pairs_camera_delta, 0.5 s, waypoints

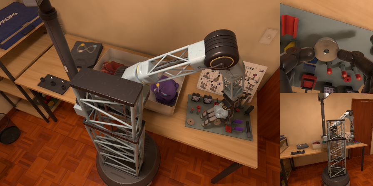R 529 191 1249, 0 61 79, -100 -1 1, 41, tips 0 -34 158, 30 96 176, 0 31 161, -30 95 176. Base. Camera 1181, 0 -61 -79

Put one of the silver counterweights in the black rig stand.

position x=-10 y=-81 z=-71 rotation rx=+0.2 ry=+0.0 rz=+0.6 grip=-14 thumb thumb_x=+0 thumb_y=+9 thumb_z=-3 index index_x=+0 index_y=+0 index_z=+0 middle middle_x=+0 middle_y=-13 middle_z=-5 ring ring_x=+0 ring_y=+0 ring_z=+0 | base forward=+0 left=+0 turn_left=+0.0
